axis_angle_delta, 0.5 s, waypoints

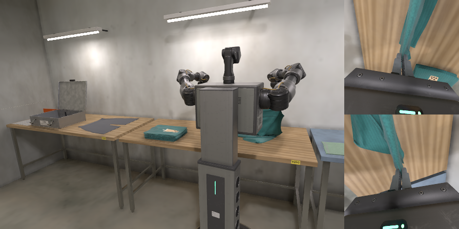R 681 -178 243, 17 1 -99, 98 6 17, 5. L 645 424 242, 17 1 -98, -98 -6 -17, 5. Base. Camera -1199 -413 646, 82 53 -23, 54 -84 -6

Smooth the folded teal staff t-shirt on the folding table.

right position: -2.7 -0.2 -2.4; rotation: -0.15 0.99 -0.04 0.5; gripper: 0.6
left position: -2.6 -0.1 -2.3; rotation: 0.06 0.89 0.45 0.7; gripper: 0.6
base: 0.0 0.0 0.0
